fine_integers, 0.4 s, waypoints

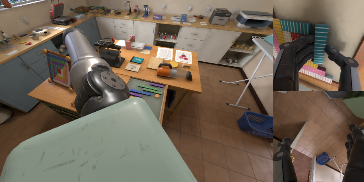R 389 -357 443, 0 0 -100, 0 100 0, 126, tips 0 -75 145, 23 74 147, 0 74 147, -23 74 147. L 8 735 32, -21 -23 -95, 62 72 -31, 21, tips 0 22 144, 23 -16 146, 0 -16 147, -23 -16 146. Base. Head 64 52. Camera 84 68 728, 27 55 -79, 90 -44 0
38946,-35736,44292,-3,-31402,-6,12610,0,-7530,14509,2303,7363,14674,0,7363,14674,-2303,7363,14674,756,73548,3228,-10351,-28102,4453,2083,0,2234,14443,2303,-1633,14636,0,-1619,14670,-2303,-1636,14619,0,0,0,11132,9060

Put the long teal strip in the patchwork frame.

38966,-35713,44286,-2,-31406,-13,12610,0,-7528,14510,2303,7360,14675,0,7360,14675,-2303,7360,14675,987,73254,3276,-10382,-28161,4470,607,0,1935,14443,2303,-1532,14636,0,-1419,14670,-2303,-1537,14619,-14,3,-3,11116,9065
